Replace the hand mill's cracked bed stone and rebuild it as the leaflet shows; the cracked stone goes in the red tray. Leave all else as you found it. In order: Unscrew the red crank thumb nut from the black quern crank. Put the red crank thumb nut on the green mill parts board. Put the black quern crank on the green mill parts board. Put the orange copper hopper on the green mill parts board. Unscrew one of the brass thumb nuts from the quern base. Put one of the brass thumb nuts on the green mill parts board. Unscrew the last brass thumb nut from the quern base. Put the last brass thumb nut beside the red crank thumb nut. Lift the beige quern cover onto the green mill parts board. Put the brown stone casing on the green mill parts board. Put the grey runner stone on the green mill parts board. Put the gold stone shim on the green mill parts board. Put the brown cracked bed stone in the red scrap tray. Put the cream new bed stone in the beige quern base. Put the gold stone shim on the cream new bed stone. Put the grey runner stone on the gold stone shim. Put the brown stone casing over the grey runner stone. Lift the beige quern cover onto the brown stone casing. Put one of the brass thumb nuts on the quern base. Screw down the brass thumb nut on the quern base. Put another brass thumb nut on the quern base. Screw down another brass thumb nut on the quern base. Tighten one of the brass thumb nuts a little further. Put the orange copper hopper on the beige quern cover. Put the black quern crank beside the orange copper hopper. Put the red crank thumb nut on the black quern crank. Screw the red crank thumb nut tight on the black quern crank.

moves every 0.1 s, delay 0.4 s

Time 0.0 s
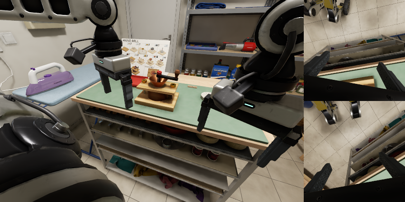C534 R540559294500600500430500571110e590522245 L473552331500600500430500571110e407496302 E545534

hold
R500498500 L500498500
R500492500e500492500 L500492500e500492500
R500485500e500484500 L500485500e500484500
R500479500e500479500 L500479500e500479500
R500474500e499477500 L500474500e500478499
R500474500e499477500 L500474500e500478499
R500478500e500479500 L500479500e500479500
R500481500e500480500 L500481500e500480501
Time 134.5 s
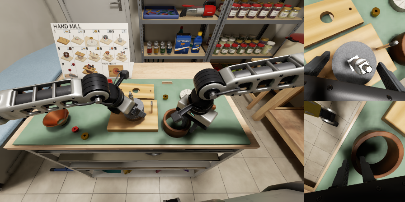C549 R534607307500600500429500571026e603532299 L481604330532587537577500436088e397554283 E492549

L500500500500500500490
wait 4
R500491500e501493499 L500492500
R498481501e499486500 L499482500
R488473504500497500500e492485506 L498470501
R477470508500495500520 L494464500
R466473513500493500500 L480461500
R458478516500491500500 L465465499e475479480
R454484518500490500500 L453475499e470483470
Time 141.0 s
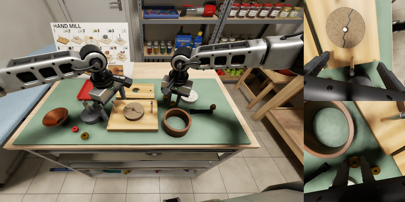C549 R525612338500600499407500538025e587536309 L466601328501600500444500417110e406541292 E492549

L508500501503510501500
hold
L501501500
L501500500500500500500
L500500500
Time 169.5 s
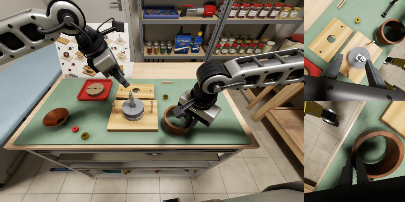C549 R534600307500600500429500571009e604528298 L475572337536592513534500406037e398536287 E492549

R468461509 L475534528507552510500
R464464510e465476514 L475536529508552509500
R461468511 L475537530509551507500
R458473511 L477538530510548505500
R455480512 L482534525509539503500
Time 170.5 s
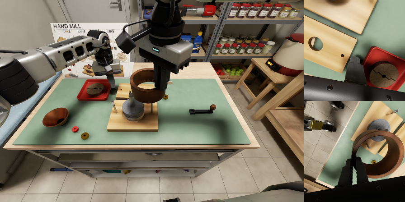C549 R501560317500600500429500571009e570506310 L451607365501600497400500491000e425544300 E492549

R499540501e498516505
R501541500e499517505
R501535500
R500526499
R500516499
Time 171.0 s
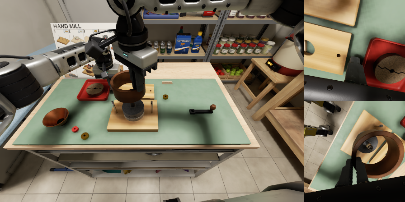C549 R489571320500600500429500571009e561512314 L450610367500600500400500500000e425545300 E492549

R500506500
hold
hold
R500500500
hold
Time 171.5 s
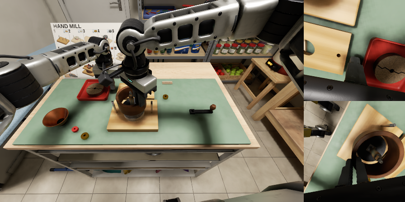C549 R489585320500600500429500571009e560517315 L450610367500600500400500500000e425545300 E492549

R499502500
R499504500
R500505500
R500505500
R500505500
R500505500
R500505500
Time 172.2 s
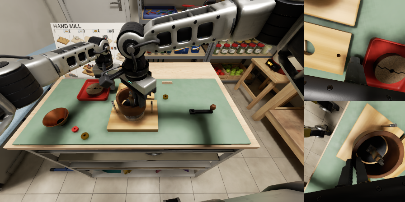C549 R489586320500600500429500571009e560518315 L450610367500600500400500500000e425545300 E492549

R500505500
R500505500
R500505500
R500505500
R500505500
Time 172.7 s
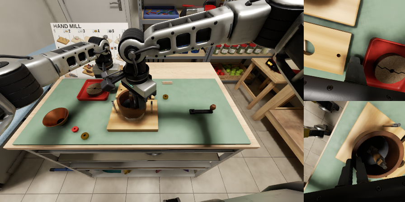C549 R489590320500600500429500571009e560520316 L450610367500600500400500500000e425545300 E492549

R500505500
R500505500
R500505500
R500505500
R500505500
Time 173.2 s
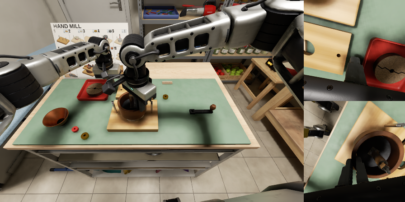C549 R489593320500600500429500571009e560521316 L450610367500600500400500500000e425545300 E492549

R500505500
R500505500
R500504500
R500504500
R500505500
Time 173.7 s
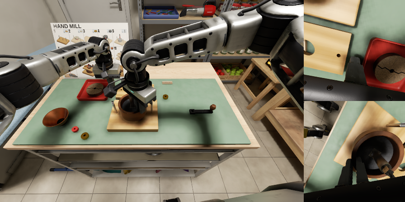C549 R489596320500600500429500571009e559523316 L450610367500600500400500500000e425545300 E492549

R500506500
R500505500
R500504500
hold
hold
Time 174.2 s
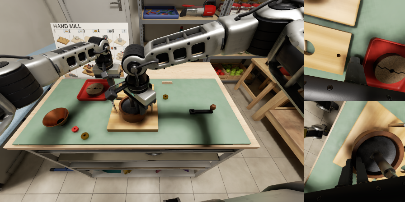C549 R489598320500600500429500571009e559524316 L450610367500600500400500500000e425545300 E492549

hold
R500501500500500500516
hold
hold
hold
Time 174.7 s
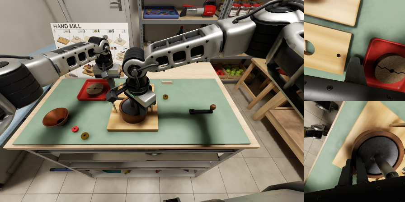C549 R489600320500600500429500571009e559525317 L450610367500600500400500500000e425545300 E492549

R500496501
R500486501
R501474503500499500500
R502463506500497500500
R506464515500493500474
R510474526500487500500
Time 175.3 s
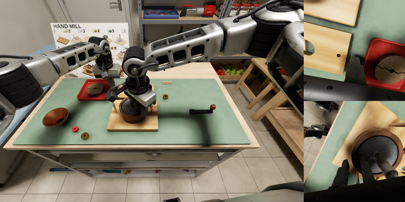C549 R489597320500600500429500571025e559524316 L450610367500600500400500500000e425545299 E492549

R514490536500483500500
R517506543500480499500
R518518545500478499500
R518525544500478500500
R517530542500480500500
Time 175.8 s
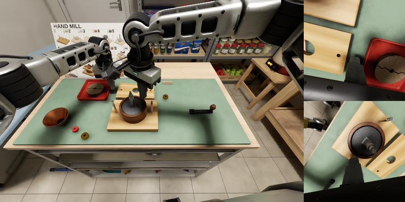C549 R494582331499600500418499557000e564519315 L450610367500600500400500500000e425545300 E492549

R515533540501481500500
R513533537501482500500
R513533534501483500500
R510529527501486500500
R507523518501491500500
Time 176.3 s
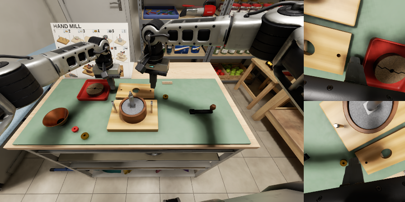C549 R503596354500600499402500522000e563529316 L450610367500600500400500500000e425545300 E492549

R503514510501495500500
hold
R500501501
hold
hold
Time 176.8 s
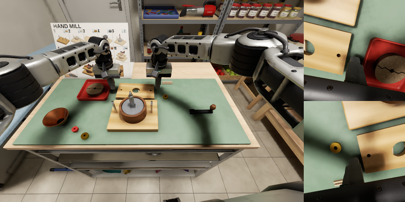C549 R508609366500600500400500501000e558538317 L450610367500600500400500500000e425545300 E492549

R498505500 L501505501
R497509500 L502509501
R497511500 L502511501
R498510501 L502511501
R498510501 L502510500
R497508500 L502507500
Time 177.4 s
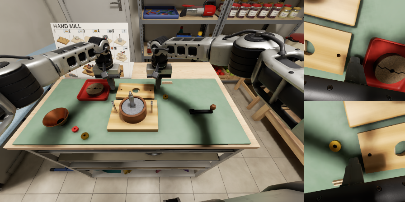C549 R508611367500600500400500500000e557539317 L450611367500600500400500500000e427546300 E492549

R495504500 L504504500
R494502500 L506502500
R494501500 L507501500
R493500500 L507500500
hold
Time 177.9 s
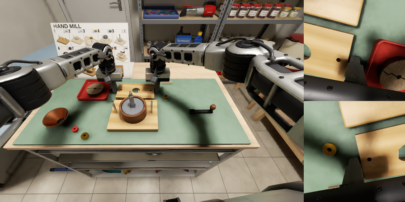C549 R506616367500600500400500500000e554542317 L451616367500600500400500500000e429548300 E492549

R493500499
hold
hold
R493490499 L507491500
R493479499 L507479500
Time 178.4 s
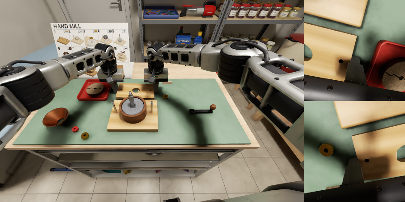C549 R505616367502600500400502501000e552542317 L452616367499600500400499499000e430548300 E492549

R494465497 L508465498
R494457494e509473502 L508457495
R494452490 L508453491
R494452485 L508453486
R494454480 L508454481
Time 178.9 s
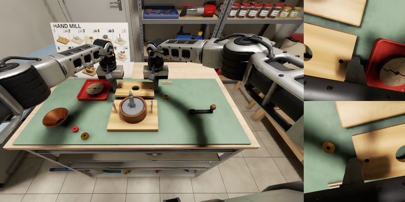C549 R505609367502600500400502501000e554538317 L452608367498600500400498499000e427544300 E492549

R494456475 L508456476
R494459469 L509460470
R495463465 L509464465
R495469460 L509469461
R495475457 L509476458
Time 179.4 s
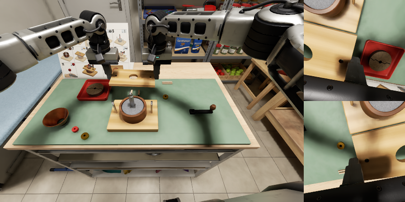C549 R506585359502600501400502501000e563524316 L453585359498600500400498499000e416533297 E492549

R495485455 L509487456
R495496457e513494495 L509497458
R495512468e507501498 L509512469
R494524482e504508501 L508525482
R494532492 L507533492
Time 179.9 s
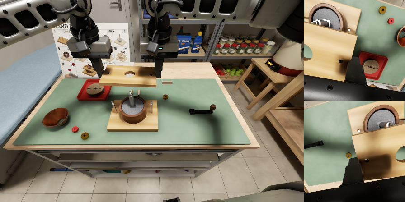C549 R506571338502600501400502501000e573515313 L453571338498600501400498499000e402528290 E492549

R494534496 L507535497
R494529498 L507529498
R493520499 L507522498
R493510499 L507511499
hold
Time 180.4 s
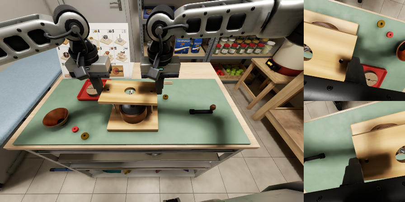C549 R507585329503600500400503501000e575520313 L454584330498600500400498499000e397534287 E492549

hold
hold
R494500498500500503500 L507501499500502498500
R494501497 L508502498
R494501498 L508503498
R493502499 L507503499
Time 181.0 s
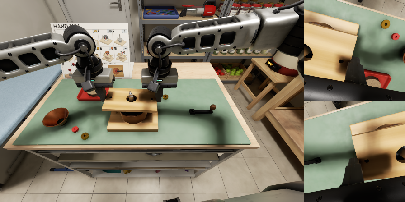C549 R506591329503600500400503501000e574523313 L454590329498600500400498499000e397537286 E492549

R493502499 L507503500
R493502499 L507503500
R493501499 L507503499
R493500499
L507500499
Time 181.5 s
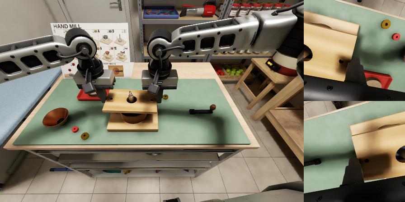C549 R507592328503600500400503501000e575524314 L454592329498600500400498500000e397538286 E492549

hold
hold
R493502499 L507502499
R493505499 L507505499
R493506499 L507507499
R494506499 L507506499
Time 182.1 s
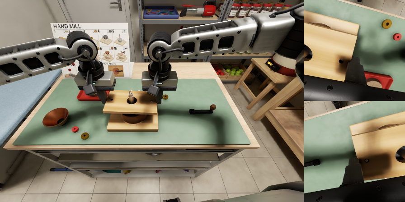C549 R507593328503600500400503501000e574524314 L454593329498600500400498500000e397538286 E492549

R494508499 L508506500
R494510499 L508506500
R494511499 L508504500
L508502500
hold
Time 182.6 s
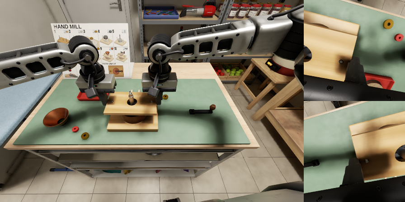C549 R506595329502600501400502501000e574525314 L454596329497600500400497500000e397540287 E492549

hold
R494508499
hold
hold
R494504499 L508497500
R494501499 L508494500
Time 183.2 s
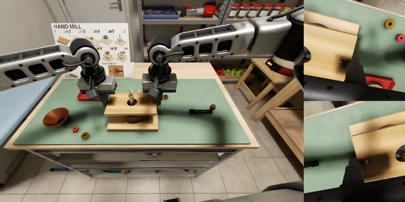C549 R506596329502600501400502501000e575526314 L454597329498600500400498500000e397541287 E492549

L508494500
R494500500 L508497501
R495500500 L509498500
hold
R495500498 L509499499
R494498497 L508499498
R494498497 L507499497
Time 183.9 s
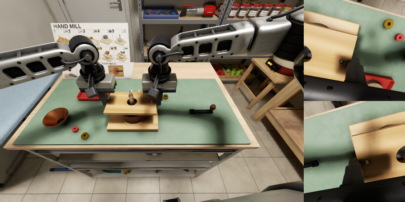C549 R507596329502600500400502501000e575526314 L454596329498600500400498500000e397540287 E492549

R493498497
R492498497 L506499498
R491498498 L505499499
L505499500
R492498499 L506499501
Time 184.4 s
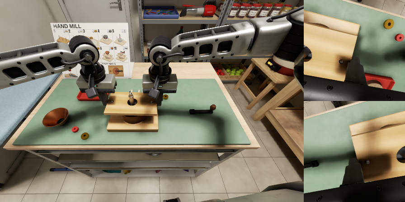C549 R507596328502600500400502502000e575526314 L454596329498600500400498500000e397540286 E492549

R493498500 L507499501
R494498500 L508499501
R494499499 L508500500
R494501498 L508501499
R494503498 L508503499
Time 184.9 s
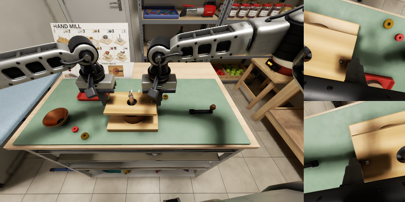C549 R506596329502600500400502501000e574526314 L453596329498600500400498500000e397540286 E492549

R494503498 L507504499
R493502499 L507503499
hold
hold
R493500499 L507503499
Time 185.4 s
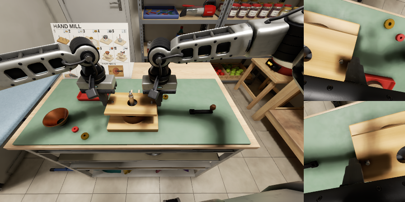C549 R507597328502600500400502501000e574526314 L454597329498600500400498500000e397540286 E492549

R494501499 L507505499
R496501499 L504504499
R499501498 L501502499
R502501499 L498501499
R505499499 L496498499
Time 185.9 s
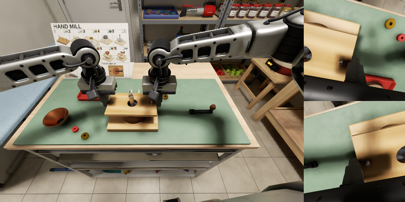C549 R507598329502600501400502501000e574527314 L454599329498600500400498500000e397541286 E492549

R505490499 L496490499
R503481502500500500540e505487497 L498481500500498500500
R505477512500499500540 L498478498500489500500e497487499
R508478524499498500531 L496479495500479500500
R512488537499497500500 L494485493500466500500
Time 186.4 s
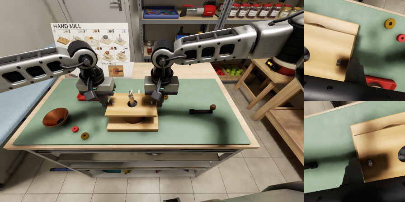C549 R508596328500600500400500501000e577526313 L453597329500600500400500501000e396541285 E492549

R515501545500496500500 L493492491500456500540
R515518544501495500500 L492498490500451500540
R513531538501496500500 L491501490500448500534
R509540527500497500500 L491504490500447500500
R505542517 L492506489500447500500
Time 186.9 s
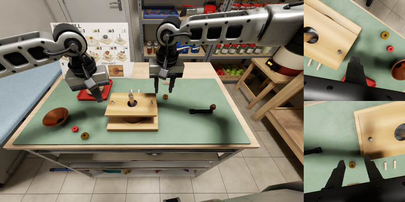C549 R512588341500600499400500497044e578522312 L451588327500600500407500462000e393536284 E492549

R502535508 L492507489500447500500e490501489
R501524503 L492508489500448500500
R500512501 L491509489500448500500
L491511489500447500500
L492511490500447500500
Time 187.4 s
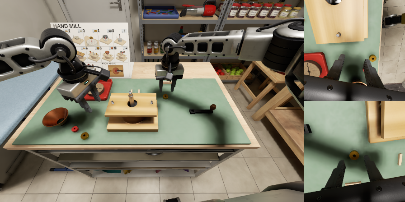C549 R518607356500600499400499492044e574534314 L445590320500600500489500401044e388537277 E492549

L492511489500447500500
L492511489500447500500
L491512489500447500500e493504488
L491513489500448500500e493503488
L492514490500448500500e493504488
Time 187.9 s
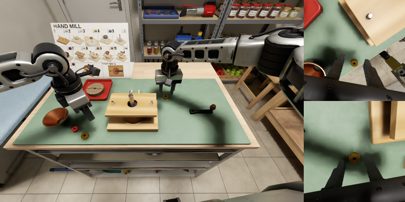C549 R518610356500600500400500492044e573536314 L441596314500600500577500436044e383541271 E492549

L492514489500447500500
R500500500 L491515489500448500500
L492515490500451500500
L493514491500455500500
L495512493500466500500
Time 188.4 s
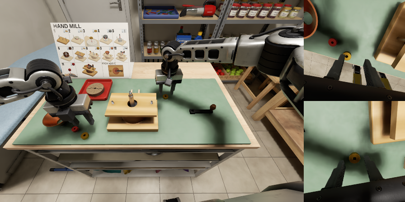C549 R518610356500600500400500492044e573536314 L436603309500600500596500529044e379543264 E492549

L496509496500477500500
L498505498500488500500
hold
hold
R500508500
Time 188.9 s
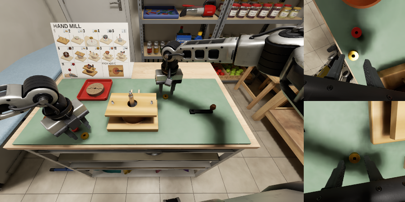C549 R518610356500600500400500492044e573536314 L433610304500600500553500585044e377546259 E492549

R500515501
R500518501
R499515501
R500510499
R500503500
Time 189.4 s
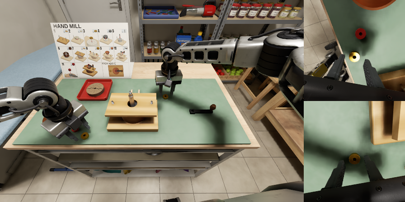C549 R518614356500600500400500492044e573537314 L432610304500600500550500587044e377547259 E492549

hold
R500500500500500500476
hold
hold
R500500500
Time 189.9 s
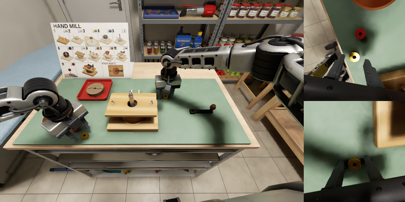C549 R518618357500600500400500492044e572540315 L432610304500600500550500587044e377547259 E492549

hold
R500500500500500500491
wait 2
R500491500
R499481499500499500500
R498469498500497500500
R497462494500494500500e505477499 Le500500500
